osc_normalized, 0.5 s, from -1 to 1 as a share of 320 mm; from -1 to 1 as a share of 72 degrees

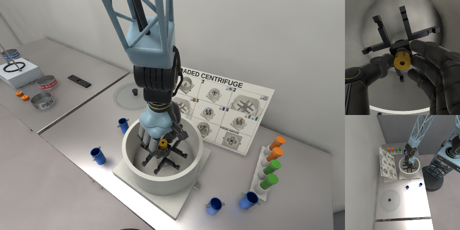R 408 -303 179, 0 0 -100, -44 90 0, 28, tips 0 -26 176, 30 21 178, 0 24 178, -30 21 178. Camera 111 -277 640, 66 -13 -74, -18 -98 1

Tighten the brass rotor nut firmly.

[-0.001, -0.001, 0.000, 0.000, -0.001, -0.394, 0.89, 0.000, 0.063, -0.024, 0.000, -0.032, -0.013, 0.000, -0.042, -0.011, 0.000, -0.029, -0.013]
